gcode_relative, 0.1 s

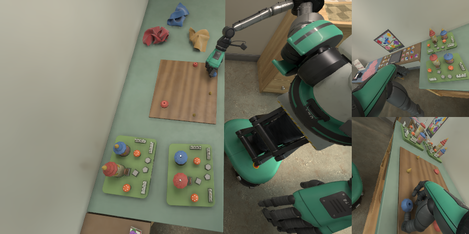R 237 -445 23, 0 0 -100, 84 55 0, 28, tips 16 17 107, 16 77 107, 6 43 74, -10 40 66, -22 40 59. L 438 153 361, 0 0 -100, -100 0 0, 96, tips 15 12 123, 21 -106 124, 4 -106 125, -13 -107 122, -28 -104 102. Base. Camera 655 30 797, -12 -37 -92, -92 39 -3

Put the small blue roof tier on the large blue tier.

T1 G91 G1 X-0.1 Y0.3 Z-4.6 A0.0 B0.0 C0.0 S27.0
T1 M100 (thumb) 0.0 1.5 0.0
T1 M100 (index) 0.0 -1.6 0.0
